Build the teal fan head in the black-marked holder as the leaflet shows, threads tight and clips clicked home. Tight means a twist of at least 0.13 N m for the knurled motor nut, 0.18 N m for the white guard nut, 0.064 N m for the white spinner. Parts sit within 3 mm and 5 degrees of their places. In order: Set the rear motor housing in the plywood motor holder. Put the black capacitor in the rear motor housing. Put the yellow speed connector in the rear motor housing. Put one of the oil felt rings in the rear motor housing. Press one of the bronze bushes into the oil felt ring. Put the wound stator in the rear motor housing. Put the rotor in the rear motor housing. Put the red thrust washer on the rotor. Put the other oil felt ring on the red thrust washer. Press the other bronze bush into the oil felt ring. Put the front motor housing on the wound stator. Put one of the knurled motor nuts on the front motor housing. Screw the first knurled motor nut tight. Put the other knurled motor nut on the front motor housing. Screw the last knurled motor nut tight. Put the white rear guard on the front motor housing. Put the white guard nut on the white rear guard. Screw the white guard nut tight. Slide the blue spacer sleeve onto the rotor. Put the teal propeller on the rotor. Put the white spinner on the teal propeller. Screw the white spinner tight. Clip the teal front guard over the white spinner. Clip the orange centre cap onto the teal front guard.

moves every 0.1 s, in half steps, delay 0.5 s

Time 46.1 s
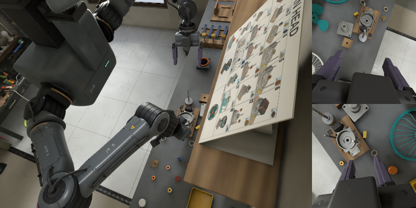C558 R490697335519596522567504426031e427620272 L497674401491587452402500519094e477615505

R506506503
hold
hold
R502520500
R506540503500502500500
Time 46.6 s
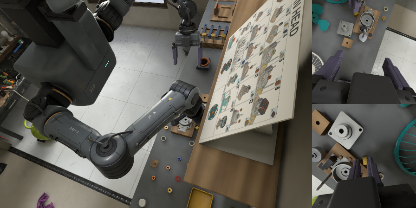C558 R505711347515598509554500416019e443625292 L497674401491587452402500519094e477615505

R507544505e508518512
R506538503
R501526496
R496514491
R495506493
